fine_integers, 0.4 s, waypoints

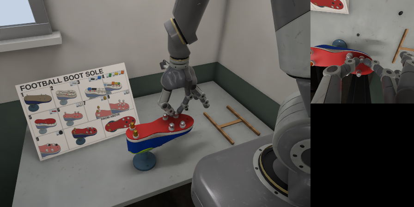R 452 56 194, 0 0 -100, 11 -99 0, 10, tips 0 -19 175, 30 110 168, 0 14 177, -30 110 168. Base. Camera -78 331 656, 76 -28 -59, -36 -93 -2
45222,5583,19392,-31334,-1794,-25,990,0,-1920,17528,3034,10979,16794,0,1400,17733,-3034,11003,16818,0,0,0

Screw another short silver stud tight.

45032,5649,19280,-29257,11505,-40,0,0,-1467,17408,3034,10925,16873,0,874,17502,-3034,11023,16855,3,5,0
